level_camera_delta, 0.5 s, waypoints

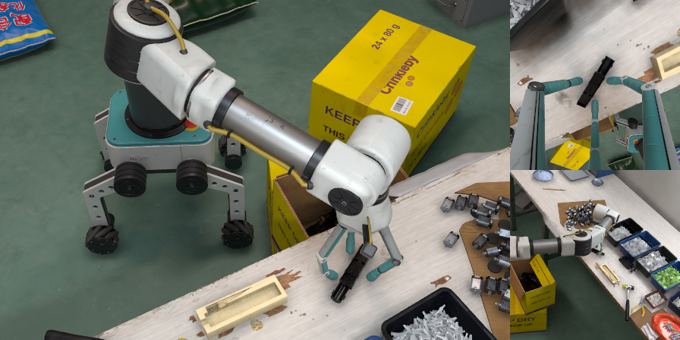R 161 940 585, 0 100 0, -85 0 53, 55, tips 0 -34 199, 29 17 199, -29 17 199. Base. Camera 1700, 0 76 65, 100 0 0

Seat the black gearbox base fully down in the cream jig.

R499503500500500500482t500509500i494497500m507496500 B500500500
